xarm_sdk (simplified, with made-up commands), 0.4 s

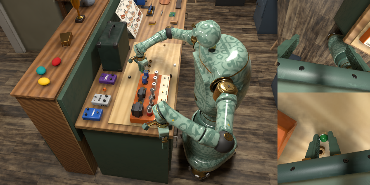R 491 -343 837, 1 0 -100, 56 -83 0, 21. L 440 399 1043, 0 0 -100, 0 -100 0, 110. Base. Camera 530 1048 2079, 0 -68 -73, -99 8 -8
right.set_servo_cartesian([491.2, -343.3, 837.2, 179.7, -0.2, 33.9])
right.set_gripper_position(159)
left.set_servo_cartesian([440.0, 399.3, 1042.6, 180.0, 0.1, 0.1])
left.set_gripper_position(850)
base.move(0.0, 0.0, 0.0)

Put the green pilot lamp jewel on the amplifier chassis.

right.set_servo_cartesian([487.9, -330.6, 929.4, 179.7, -0.2, 33.9])
right.set_gripper_position(77)
left.set_servo_cartesian([439.7, 399.7, 1042.7, 180.0, 0.1, 0.1])
